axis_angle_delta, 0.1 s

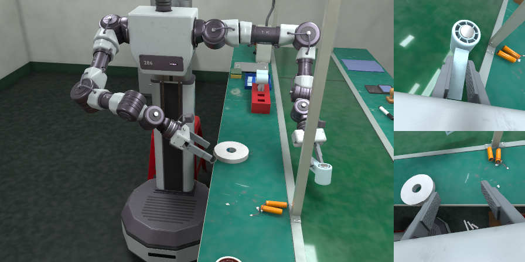R 472 234 878, -12 82 -56, 98 18 6, 83. L 435 616 826, 81 23 -55, 28 -96 1, 25. Camera 1569 339 1562, -87 -11 -48, -13 99 1

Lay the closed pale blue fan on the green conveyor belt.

right position: 0.0 0.0 0.0; rotation: 0.79 -0.56 0.26 0.1
left position: -0.2 2.9 -1.1; rotation: -0.01 0.01 1.00 8.1; gripper: 0.0
